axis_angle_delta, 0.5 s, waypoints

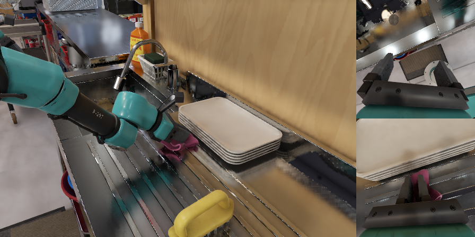R 883 -122 885, 80 -9 -59, -11 -99 0, 15. L 469 199 1061, 53 -11 -84, -48 -86 -18, 94. Camera 549 -742 1337, 40 77 -49, 89 -45 1

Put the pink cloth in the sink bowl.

right position: -0.5 8.7 -0.3; rotation: 0.01 0.02 1.00 5.7; gripper: 0.8
left position: 0.0 0.0 0.0
